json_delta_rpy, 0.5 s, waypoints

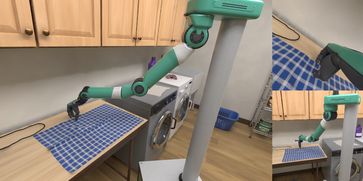R 794 -252 777, 3 -1 -100, 75 -66 3, 33, tips 21 31 153, 30 85 155, 6 85 155. Camera 517 780 1393, -17 -92 -35, -99 15 8

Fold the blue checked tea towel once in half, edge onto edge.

{"arm": {"position": {"x": 1.4, "y": -1.0, "z": -11.4}, "rotation": {"roll": 0.5, "pitch": 1.0, "yaw": 0.0}, "thumb": {"thumb_x": 0.0, "thumb_y": -0.5, "thumb_z": 0.1}, "index": {"index_x": 0.0, "index_y": 0.3, "index_z": 0.0}, "middle": {"middle_x": 0.0, "middle_y": 0.3, "middle_z": 0.0}}}
